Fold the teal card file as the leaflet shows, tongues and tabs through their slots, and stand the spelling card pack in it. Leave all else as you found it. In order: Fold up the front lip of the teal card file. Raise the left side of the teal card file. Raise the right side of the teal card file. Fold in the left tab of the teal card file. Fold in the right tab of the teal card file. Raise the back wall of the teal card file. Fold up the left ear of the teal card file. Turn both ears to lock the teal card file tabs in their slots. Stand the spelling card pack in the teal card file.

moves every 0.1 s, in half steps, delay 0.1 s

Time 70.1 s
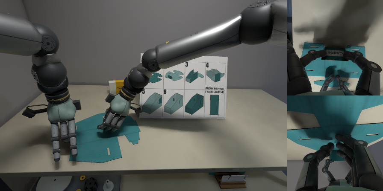C531 R469594346447582481534500406003t500489645i523509647m500510647r477510647e574499342 L440593333500600500467500594037t500528629i523398630m500473630r477397629e411493272

L488504492
L492504494
L493502495
hold
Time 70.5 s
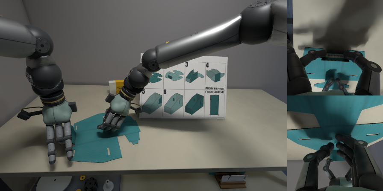C531 R469594346447582481534500406003t500489645i523509647m500510647r477510647e574499342 L438594332500600500467500594037t500528629i523398630m500473630r477397629e410493271

L500500500
hold
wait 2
L504502499
L506504500
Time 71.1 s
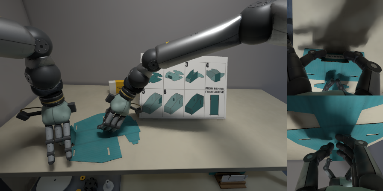C531 R469594346447582481534500406003t500489645i523509647m500510647r477510647e574499342 L437595332500600500467500594037t500528629i523398630m500473630r477397629e410494271

L510502502
L511496504
L515490503
L519490505
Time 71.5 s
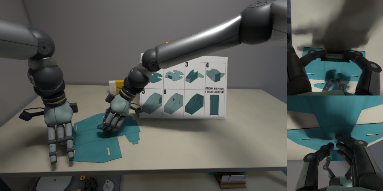C531 R469594346447582481534500406003t500489645i523509647m500510647r477510647e574499342 L439595333500600500467500594037t500528629i523398630m500473630r477397629e411494272

L518492506
L519496507
L521500506
L521502506t500500499
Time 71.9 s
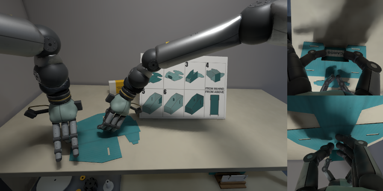C531 R469594346447582481534500406003t500489645i523509647m500510647r477510647e574499342 L443594334500600500467500594037t500528629i523398630m500473630r477397629e413494274

L522502505
L521502503
L518504503
L517506504
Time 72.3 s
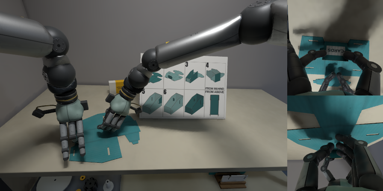C531 R469594346447582481534500406003t500489645i523509647m500510647r477510647e574499342 L447594335500600500467500594037t500528629i523398630m500473630r477397629e414494276

L514506504
L508504504m500501500
L504502502
hold
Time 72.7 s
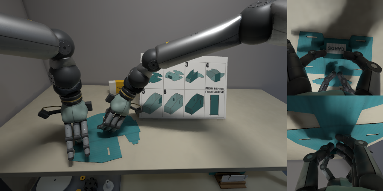C531 R469594346447582481534500406003t500489645i523509647m500510647r477510647e574499342 L449596336500600500467500594037t500528628i523398630m500473630r477397629e415495278

hold
hold
L503500500
L504502502
L505502503
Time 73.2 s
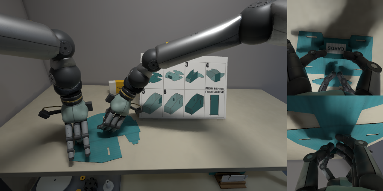C531 R469594346447582481534500406003t500489645i523509647m500510647r477510647e574499342 L449596336500600500467500594036t500528628i523398630m500474630r477397629e416495278

L504502502
L506502500
hold
L506502500
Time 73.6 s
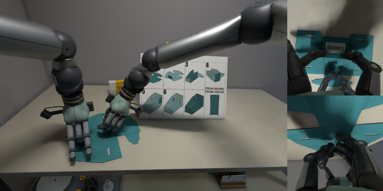C531 R469594346447582481534500406003t500489645i523509647m500510647r477510647e574499342 L450597337500600500467500594036t500528628i523398630m500474630r477397629e416496279

L506502500
L506502500m500500501
L503504500
L502504499
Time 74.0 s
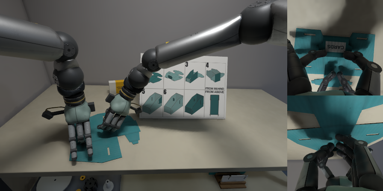C531 R469594346447582481534500406003t500489645i523509647m500510647r477510647e574499342 L451597337500600500467500594036t500528628i523398630m500474631r477397629e417496279

L503504497
L504504499
Lm500499500
L504504502
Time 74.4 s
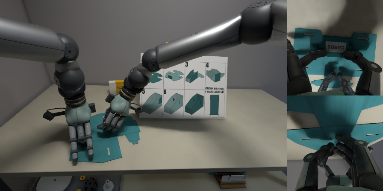C531 R469594346447582481534500406003t500489645i523509647m500510647r477510647e574499342 L451598337500600500467500594035t500528628i523398630m500475631r477397629e417497280

L504504502
L504504502
L503502500
L504502499
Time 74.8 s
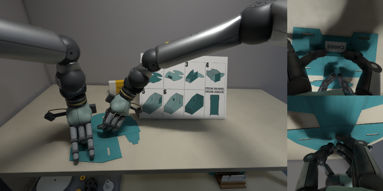C531 R469594346447582481534500406003t500489645i523509647m500510647r477510647e574499342 L452599337500600500467500594036t500528628i523398630m500474631r477397629e417497280

L503504497
L503504500m500499500
L503504500
L503506500
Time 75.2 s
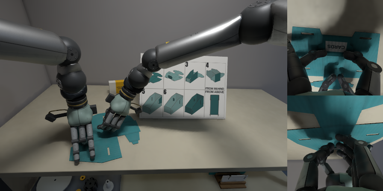C531 R469594346447582481534500406003t500489645i523509647m500510647r477510647e574499342 L452600337500600500467500594036t500528628i523398630m500474630r477397629e417498280

L502498499t500500501
R503512497
hold
L500500500m500500501
